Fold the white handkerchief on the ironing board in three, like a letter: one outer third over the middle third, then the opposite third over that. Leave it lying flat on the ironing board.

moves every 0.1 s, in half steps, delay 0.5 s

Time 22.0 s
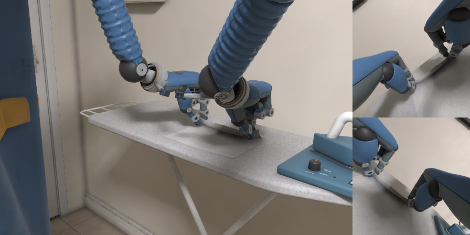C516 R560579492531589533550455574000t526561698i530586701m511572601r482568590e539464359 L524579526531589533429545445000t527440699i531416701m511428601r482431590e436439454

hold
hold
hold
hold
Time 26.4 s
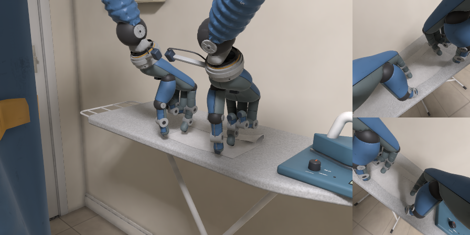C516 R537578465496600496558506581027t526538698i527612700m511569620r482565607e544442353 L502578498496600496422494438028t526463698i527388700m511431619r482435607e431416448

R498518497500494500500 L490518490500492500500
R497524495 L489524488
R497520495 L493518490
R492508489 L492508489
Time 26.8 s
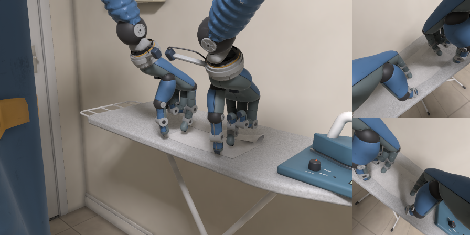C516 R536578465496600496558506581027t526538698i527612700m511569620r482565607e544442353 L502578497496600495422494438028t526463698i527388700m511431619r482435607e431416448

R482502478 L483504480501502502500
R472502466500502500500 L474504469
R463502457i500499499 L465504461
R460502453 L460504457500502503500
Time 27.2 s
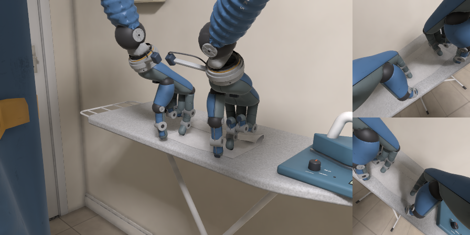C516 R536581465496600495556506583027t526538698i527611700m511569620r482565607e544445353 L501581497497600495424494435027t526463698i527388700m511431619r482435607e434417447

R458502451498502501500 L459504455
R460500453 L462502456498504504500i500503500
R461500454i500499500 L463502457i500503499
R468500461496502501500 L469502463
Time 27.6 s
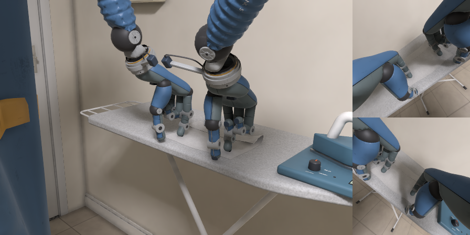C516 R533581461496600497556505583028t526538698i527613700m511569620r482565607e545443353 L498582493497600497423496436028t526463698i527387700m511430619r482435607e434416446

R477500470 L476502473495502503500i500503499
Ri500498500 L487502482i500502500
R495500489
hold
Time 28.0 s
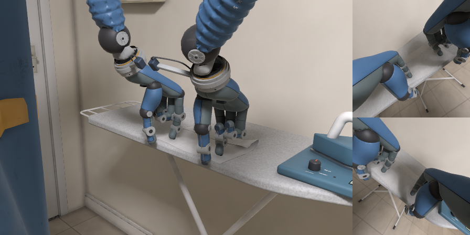C516 R525582453496600497557504582028t526538698i527613700m511570620r482565607e545440352 L491582486497600497422496437028t526463698i527388700m511430619r482435607e433413445

hold
L491502487
R497500492502500499500 L487502482501502502500
R496496491510500490500 L489498484511502492500
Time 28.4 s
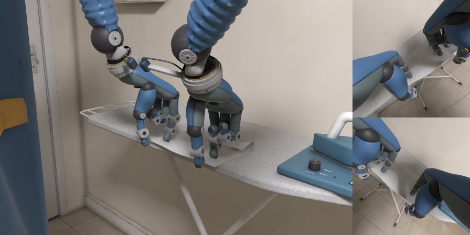C516 R523582451496600496558505581028t526538698i527613700m511570620r482565607e544438352 L489582484497600496422495437027t526463698i527388700m511430619r482435607e432412445

R492494489522500480500i500497500e494516509 L499494491522500480500
R489498488531500471500i500498500e491532516 L498500494531500471500
R489506488535500466500i500501500e486552525 L497508492534500469500i500499500
R490518490535500466500 L493520490534500469500
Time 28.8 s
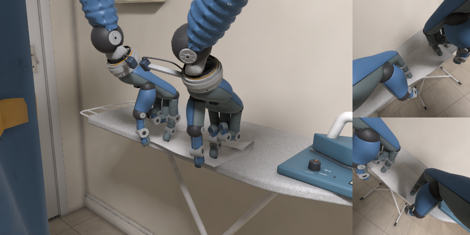C516 R523581451496600496558505581028t526538698i527613700m511570620r482565607e544438352 L488582483497600496422495438028t526463698i527388700m511430619r482435607e431411445

R493522493533500467500 L495524493534500469500
R496520498531500471500 L498522497531500471500
R498514501527500476500 L502516499524500476500
R503508505517500483500 L507508503516500484500
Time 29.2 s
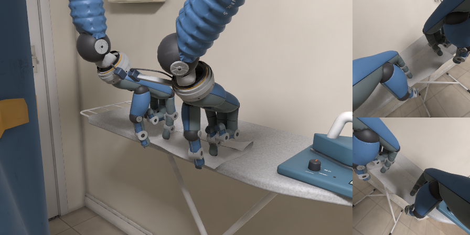C516 R523582450513598514557481580027t526538698i527611700m511569620r482565607e543441353 L488582483514598515423520439027t526463698i527389700m511430619r482435607e435415445

R506504505 L509502506
L508500504
hold
R500496497
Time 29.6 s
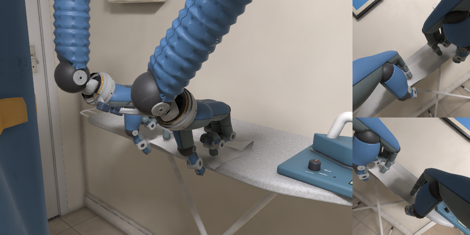C516 R523584451528591530552459575027t526538698i527612700m511570620r482565607e538452359 L489585483528591530428541444027t526463698i527388700m511430619r482435607e439431449

hold
hold
L500496497
hold
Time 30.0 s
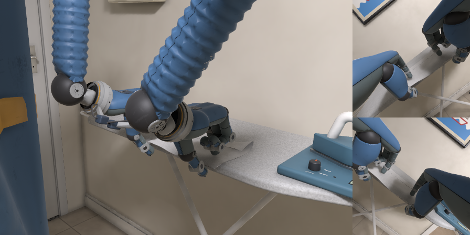C516 R524585452531589533550455574027t526538698i527612700m511570620r482565607e537454360 L490586485531589533429545445027t526463698i527388700m511430619r482435607e440435450

hold
R500498500
hold
hold
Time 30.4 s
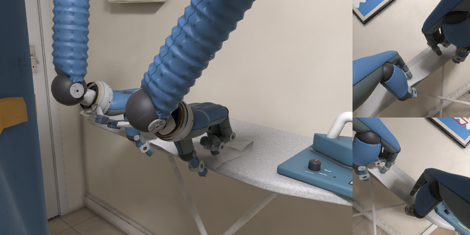C516 R524585452531589533550455574027t526538698i527612700m511570620r482565607e537454360 L490586485531589533429545445027t526463698i527388700m511430619r482435607e440435450

hold
R499496496
hold
Rt500506500i500495500 Lt500494500i500504500
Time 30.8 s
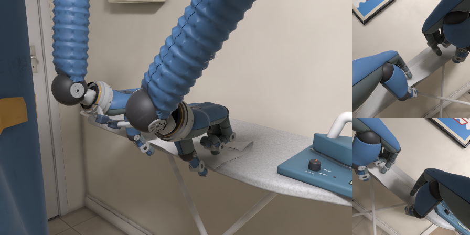C516 R524585453531589533550455574027t526538698i527612700m511570620r482565607e537454360 L490586485531589533429545445027t526463698i527388700m511430619r482435607e440435450

R500494497 L499492498
R503492498i500495500 Lt500494500i500504500
R503490498t500505500i500495500 L500490500t500495500i500505500
R503490498t500504500i501495500 L500490500t500495500
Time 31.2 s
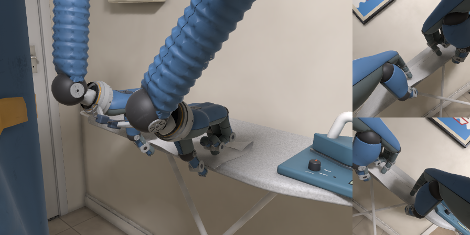C516 R524585453531589533550455574027t526538698i527612700m511570620r482565607e537454360 L490586485531589533429545445027t526463698i527388700m511430619r482435607e440435450

R502490496t500504500i501495500 L500490500t500495500i500505500
R502490496t500504500i501495500 L500490500t500495500i501505500
R502490496t500505500i500495500 L499490498t500495500i501505500
R503492498t500505500i500495500 L500490500t500495500i501505500
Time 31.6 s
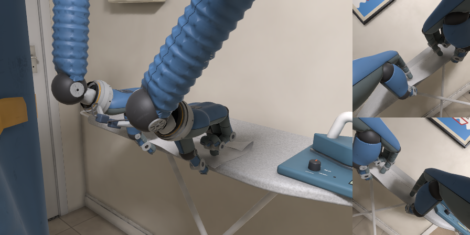C516 R524584453531589533550455574017t526545698i528605700m511569620r482565607e537454360 L490585485531589533429545445017t526455698i528394700m511430619r482435607e440434450

R503492498t500505500i500495500 L500490500t500495500i500505500
R503490498t500505500i501495500 L500490500t500495500i500505500
Rt500505500i501495500 L500490500t500495500i500505500
R502490496t500505500i501495500 L500490500t500495500i501505500
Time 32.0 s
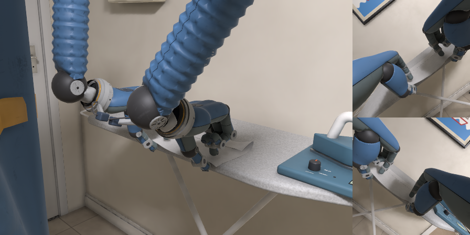C516 R525584453531589533550455574010t527549698i529600700m511569620r482565607e537453360 L490584486531589533429545445009t527450698i529399700m511430619r482435607e439433450

R502490496t500505500i501495500 L500490500t500495500i501505500
R502490496t499505500i500495500 L500490500t500495500i501505500
R503490498t499505500i500495500 L499490498t499495500i500505500
Rt499505500i500495500 L499492498t499495500i500505500
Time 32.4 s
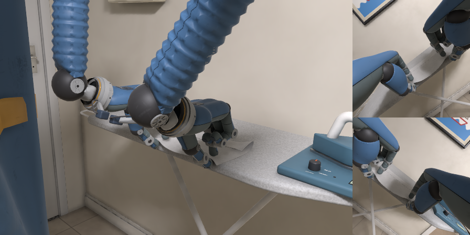C516 R525582453531589533550455574000t527556698i530593700m511569620r482565607e537452360 L490583486531589533429545445000t527443698i529405700m511430619r482435607e439432450

Rt500506500i501494500 Lt500494500i501506500
Rt500507499i501493499 Lt500493499i501507499
Rt501504499i501496499 Lt501493498i501507498r500500499
Rt501510497i501490497m500500498r500500498 Lt501486496i502513496m500500496r500500496
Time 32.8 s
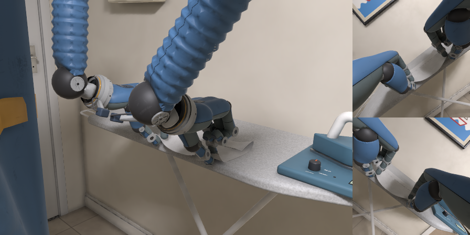C516 R526581453531589533550455574000t526561699i530588701m511569620r482565607e538451359 L490582486531589533429545445000t526438699i530410701m511430619r482435607e438431450

R499498496t501516495i502486495m500500495r500500495 Lt502482494i503517494m500501495r500500495
Rt502519494i503482494m500499495 Lt502481494i503518494m500501495r500500495
Rm500499495r500500495 Lm500500495r500500495
Rm500500495r500500495 Lm500500495r500500495
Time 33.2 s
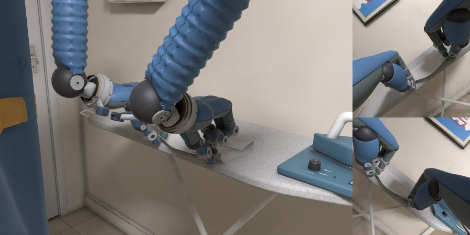C516 R526581453531589533550455574000t526561700i530587701m511569620r482565607e538450359 L490581487531589533429545445000t526438700i530411701m511430619r482435606e438430450

Rm500500495 Lm500500495r500499495
Rm500500495r500501496 Lm500500495r500499496
Rm500500495r500501496 Lm500500495r500499496
Rm500500495r500501496 Lm500500495r500499496
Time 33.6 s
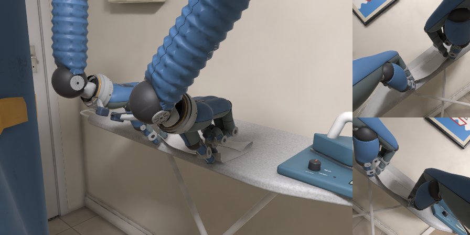C516 R526581453531589533550455574000t526561699i530586701m511569614r482565602e538450359 L490581487531589533429545445000t526437699i530412701m511431613r482435600e438430450

Rm500500495r500501496 Lm500499496r500499496
Rm500501496r500501496 Lr500498497
Rm500502497r500502497 Lm500498498
Rm500502498 Lm500498498r500498499
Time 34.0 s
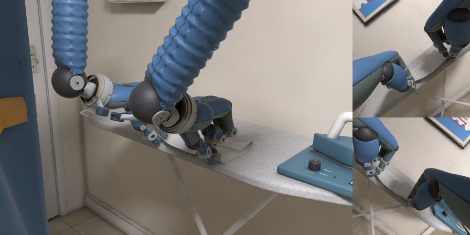C516 R526581453531589533550455574000t526561699i530586701m511569608r482566596e538450359 L490581487531589533429545445000t526437699i530412701m511431607r482434595e438430450

Rm500502499r499502499
hold
hold
hold
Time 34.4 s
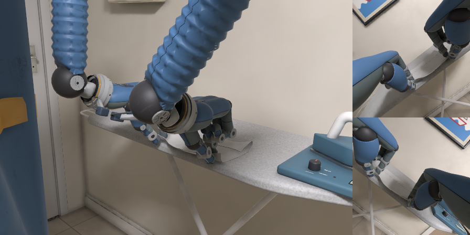C516 R526581453531589533550455574000t526561699i530586701m511570602r482567591e538450359 L490581487531589533429545445000t526437699i530412701m511429603r482432590e438430450

hold
hold
hold
hold
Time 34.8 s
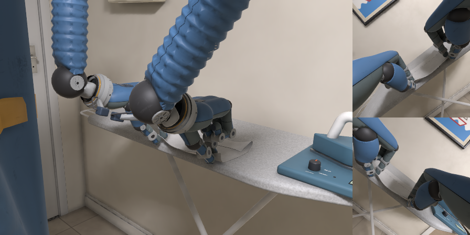C516 R526581453531589533550455574000t526561699i530586701m511572601r481569590e538450359 L490581487531589533429545445000t526437699i530412701m511428601r482431590e438430450

hold
hold
hold
hold
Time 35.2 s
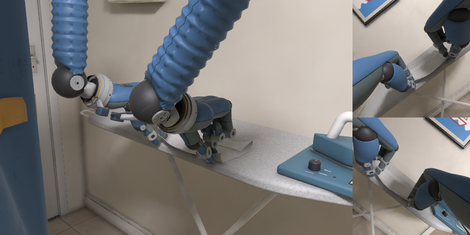C516 R526581453531589533550455574000t526561699i530586701m511572601r481569590e538450359 L490581487531589533429545445000t526437699i530412701m511428601r482431590e438430450

hold
hold
hold
hold
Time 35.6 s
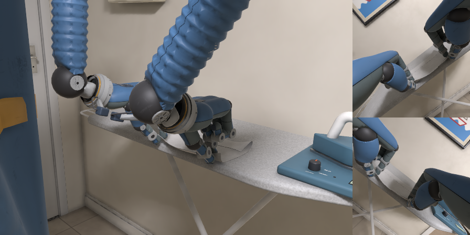C516 R526581453531589533550455574000t526561699i530586701m511572601r481569590e538450359 L490581487531589533429545445000t526437699i530412701m511428601r482431590e438430450

R504492499496500505500 L503492500497500502500
R508484501491500509500 L505484504491500509500
R513470508486500515500 L510470510486500515500
R516458513481500518500 L516456516481500518500
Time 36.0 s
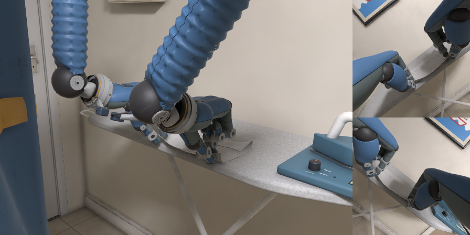C516 R526581453531589533550455574000t526561699i530586701m511572601r481569590e538450359 L490581487531589533429545445000t526437699i530412701m511428601r482431590e438430450

R524448520476500522500e524440468 L522448521477500523500
R531446527472500527500 L529444528474500526500
R537448535469500529500 L538446537471500528500
R544452542470500531500e517472479 L543450541469500529500
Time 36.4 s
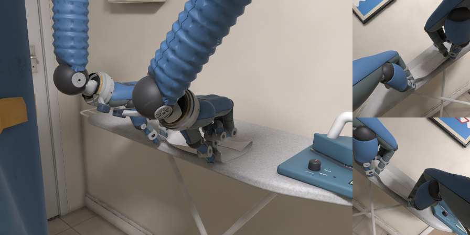C516 R527580453528592529552460575000t526561699i530586701m511572601r481569590e539447358 L491580487528592529428540444000t526437699i530412701m511428601r482431590e437426449

R546458548472500529500e521504485 L545458547469500529500
R547466550475500527500e524534493 L546466548472500527500
R551478552477500526500 L548478552476500524500
R553490555478500525500 L552490554479500522500
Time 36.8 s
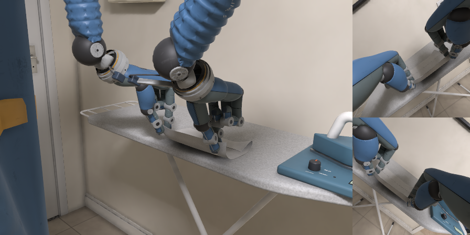C516 R531573457514598513557481580000t525562699i530586701m511572601r481569590e543436352 L495573491514598514423520439000t525437699i530412701m511428601r482431590e433411444

R552508554482500523500 L550508551479500519500
R550520548484500519500 L549520549483500517500
R545534540488502514500 L541532542486500512500
R538540534491502511500 L535536536491500509500
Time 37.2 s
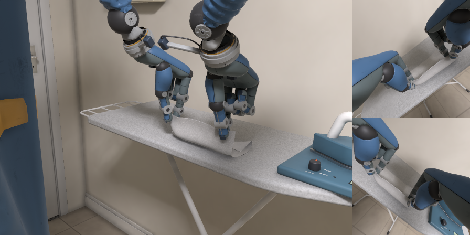C516 R538567465497600495558506581000t524563699i530586701m511572601r481569590e545437350 L502568499496600495422494438000t522436699i530412701m511428601r482431590e427409446

R532542524495502506500 L528538529495498503500
R523540516502500499500 L521536520502498499500
R513532505 L514528510505500494500
R505520497 L506518501507500495500
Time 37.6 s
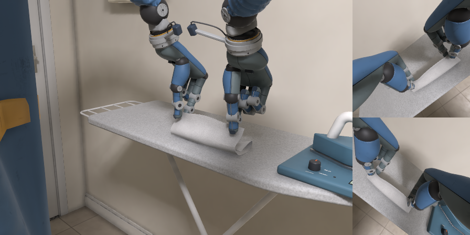C516 R547571475482597481555526579000t523563699i530586701m511572601r481569590e544454355 L511571509481596481424474441000t521436699i530413701m511428601r482431590e429423453

R499508491503502498500 L499508496503500498500
R498502490
hold
hold
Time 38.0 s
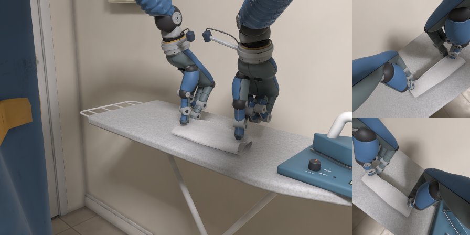C516 R550577479480596479555528579000t523563699i530586701m511572601r481569590e538467360 L514578513481596479424472441000t521436699i530413701m511428601r482431590e433435456

hold
Li502515495
hold
hold
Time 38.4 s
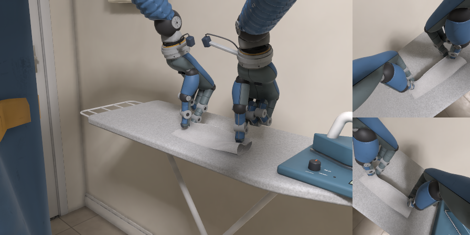C516 R550578478480596480555527579000t524563699i530586701m511572601r481569590e539468360 L514579512481596480425472440000t520436699i531414701m511428601r482431590e433436456

hold
Lt507482495
L498496497
hold
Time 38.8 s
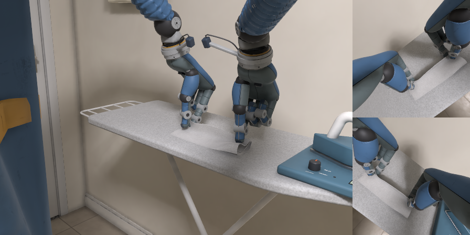C516 R550578478480596480555527579000t524563699i530586701m511572601r481569590e539468359 L514579512481596480424473440000t520437699i530414701m511428601r482431590e433435456

hold
hold
hold
hold
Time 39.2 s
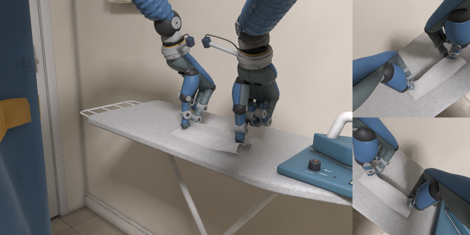C516 R550579478480596480555527579000t524563699i530586701m511572601r481569590e539468360 L514579512481596480425473440000t520437699i530414701m511428601r482431590e433436456

hold
hold
hold
hold
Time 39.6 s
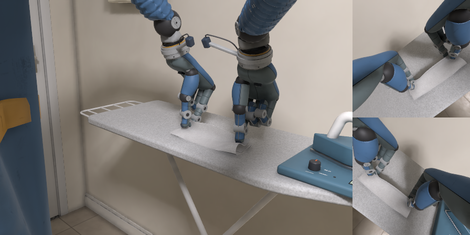C516 R550578478480596480555527579000t524563699i530586701m511572601r481569590e539468360 L514579512481596480424473440000t520437699i530415701m511428601r482431590e433435456

hold
hold
hold
hold
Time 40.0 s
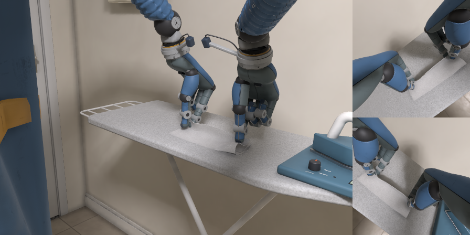C516 R550579478480596480555527579000t524563699i530586701m511572601r481569590e539468360 L514579512481596480425473440000t520437699i530415700m511428601r482431590e433435456

hold
hold
hold
hold
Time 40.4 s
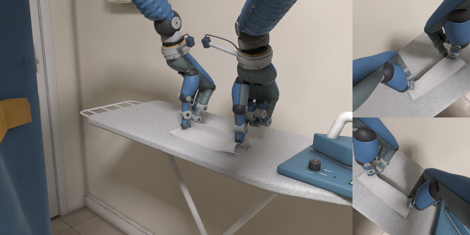C516 R550579478480596480555527579000t524563699i530586701m511572601r481569590e539468360 L514579512481596480424473440000t520437699i530415701m511428601r482431590e433435456

hold
hold
hold
hold
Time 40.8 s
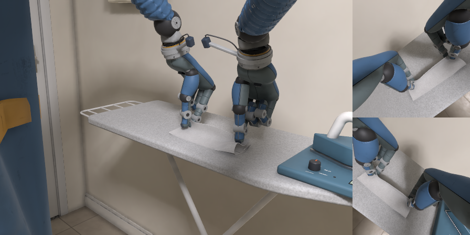C516 R550579478480596480555527579000t524563699i530586701m511572601r481569590e539468360 L514579512481596480424473440000t520437699i530415701m511428601r482431590e433435456

hold
hold
R501494492t503512496i501489496m500500502r501499502 L499494498t507488496i501509497m500500502r500501502
R503490493t503493499i499508500m500499508r501498507 L500492500t507507499i499491500m500501508r500502507
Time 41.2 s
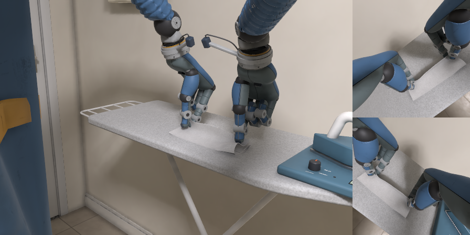C516 R550579478480596480555527579000t524563699i530586701m511572601r481569590e539468360 L514579512481596480424473440000t520437699i530415701m511428601r482431590e433435456

R504488495500500497500t503476500i497526500m500498516r501497510 L501490502502500499500t506527500i497474500m500504513r500502508
R507486500502500496500t502469500i496528500r500495512 L505486504503500498500t505529500i496470500m500502513r500504512
R507484507507500493500i497521500m500498507r500498510 L512484506507500493500t501526500m500500505r500502511
R512480511510500490500t500488499i499512499m499500504 L515480511510500490500t500511499i498489499m500500504
